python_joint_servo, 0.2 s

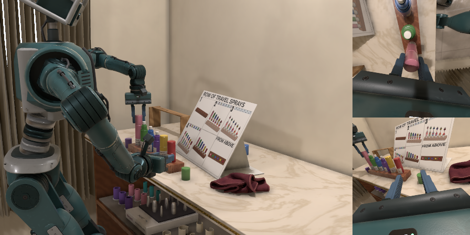R joints 66 76 -124 120 -113 -39 -15, 371 -186 110, 64 77 -8, 77 -64 1, 45. L joints 100 70 -108 129 86 -80 146, 345 266 145, 2 -1 -100, -100 6 -2, 31. Torso joints 410. Base. Camera 139 -1430 497, 21 96 -20, 98 -22 0
right.servo_j([1.160, 1.333, -2.157, 2.095, -1.966, -0.680, -0.260])
right.gripper.move(0.045)
left.servo_j([1.737, 1.217, -1.882, 2.258, 1.510, -1.399, 2.546])
left.gripper.move(0.031)
torso.move(0.410)
base.move(0.000, 0.000, 0.000)

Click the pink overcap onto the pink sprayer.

right.servo_j([1.163, 1.334, -2.156, 2.098, -1.964, -0.675, -0.259])
left.servo_j([1.733, 1.222, -1.884, 2.258, 1.505, -1.393, 2.544])
left.gripper.move(0.000)
torso.move(0.409)
